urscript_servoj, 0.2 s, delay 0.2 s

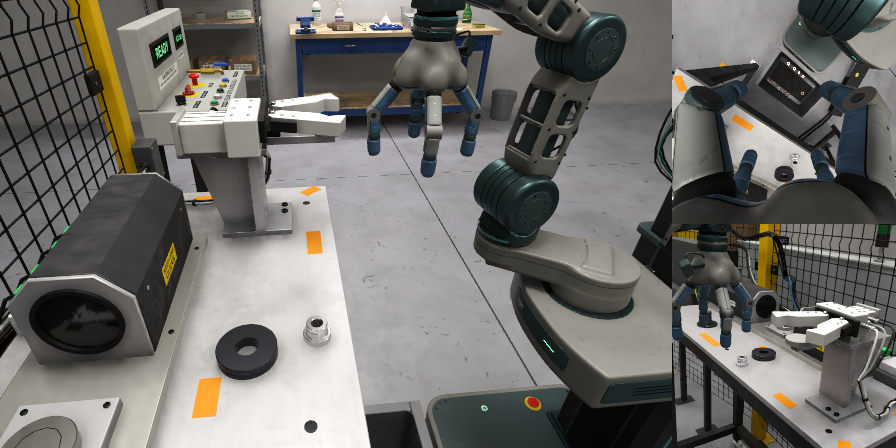R joints 34 -46 -19 90 -2 109 -69, 401 -50 204, 0 -1 -100, 12 99 -1, 128, tips 0 -74 158, 73 0 159, 0 73 159, -73 0 159. Torso joints 519. Camera 598 566 458, -8 -84 -53, -99 10 0
servoj([0.5966, -0.8050, -0.3311, 1.5780, -0.0410, 1.8951, -1.2028])
rq_move(52)
set_thumb([0.000, -0.074, 0.158])
set_index([0.073, 0.000, 0.159])
set_middle([0.000, 0.073, 0.159])
set_ring([-0.073, 0.000, 0.159])
set_torso([0.519])

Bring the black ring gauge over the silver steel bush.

servoj([0.4220, -0.7922, -0.2222, 1.6368, -0.0046, 1.7252, -0.9429])
rq_move(47)
set_thumb([0.000, -0.075, 0.158])
set_index([0.075, 0.000, 0.158])
set_middle([0.000, 0.075, 0.158])
set_ring([-0.075, 0.000, 0.158])
